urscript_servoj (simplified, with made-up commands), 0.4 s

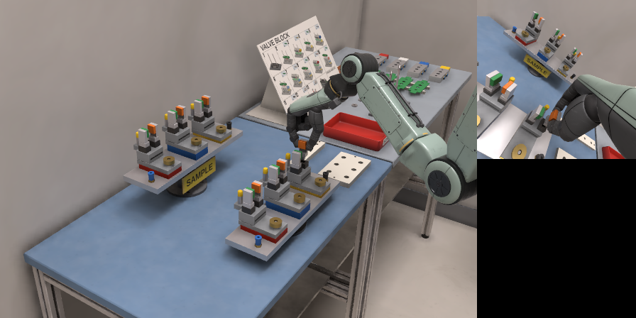R joints 38 8 112 14 -85 -20, 528 -263 1031, 0 0 -100, 97 -25 0, 6, tips 19 39 149, 21 74 150, 8 54 75, -13 51 68. Torso joints 805. Base. Camera 228 1074 1763, 29 -82 -50, -94 -34 0
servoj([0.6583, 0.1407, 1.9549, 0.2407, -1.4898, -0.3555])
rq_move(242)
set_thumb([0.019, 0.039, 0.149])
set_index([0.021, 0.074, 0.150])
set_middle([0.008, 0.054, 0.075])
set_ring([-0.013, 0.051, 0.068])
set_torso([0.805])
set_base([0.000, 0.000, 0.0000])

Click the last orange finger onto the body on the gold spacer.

servoj([0.6486, 0.1290, 1.9604, 0.2118, -1.4744, -0.3136])
rq_move(255)
set_thumb([0.021, 0.057, 0.143])
set_index([0.024, 0.057, 0.145])
set_middle([0.008, 0.053, 0.076])
set_base([0.000, 0.000, -0.0003])
